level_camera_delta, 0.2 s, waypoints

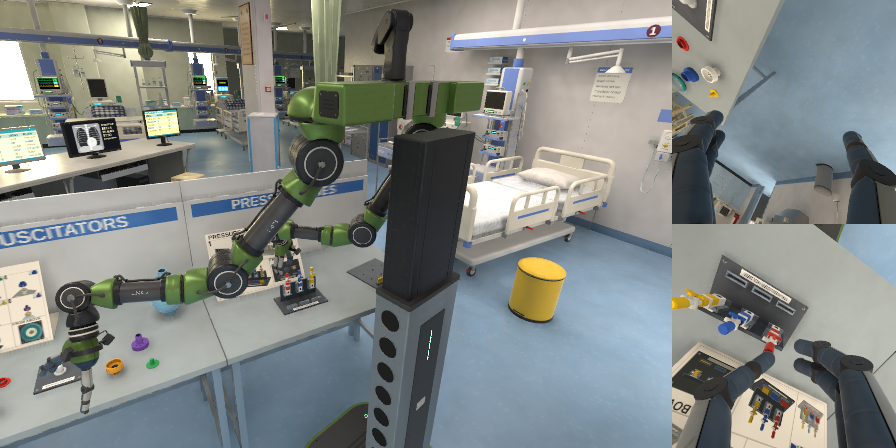R -201 783 1320, 0 100 0, -43 0 -90, 20, tips 0 -18 145, 12 19 146, -12 17 146. L -646 731 659, -45 88 -16, 82 34 -46, 126, tips 0 75 145, 12 -73 147, -12 -73 147. Base. Camera 1717, 1 39 92, 100 -2 0

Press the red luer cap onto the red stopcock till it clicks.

R500500500500500500503t500498501i500500500m500501500 L500500500i500500500m500500500 B500500500
